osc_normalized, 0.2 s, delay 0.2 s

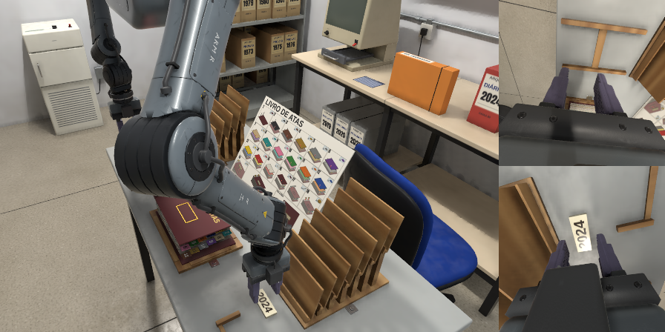R 61 -345 52, -1 -1 -100, -100 5 1, 46. L -60 333 163, 0 -15 -99, 100 0 0, 41. Base. Camera -231 -797 773, 40 72 -57, 88 -48 0

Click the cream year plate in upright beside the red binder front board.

[-0.007, -0.002, -0.068, 0.000, 0.000, 0.000, 0.02, 0.000, 0.000, 0.000, 0.000, 0.000, 0.000, 0.12, 0.000, 0.000, 0.000]
